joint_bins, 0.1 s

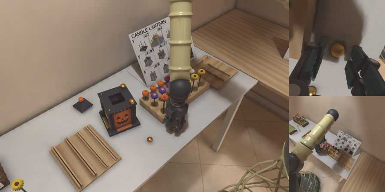R joints 108 36 12 125 51 30 52, 466 -302 46, -1 0 -100, -76 65 0, 43. Torso joints 842. Base. Camera 502 324 878, 11 -68 -73, -99 -16 0

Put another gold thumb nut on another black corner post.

124 128 130 126 126 129 129 98 128 128 128 128
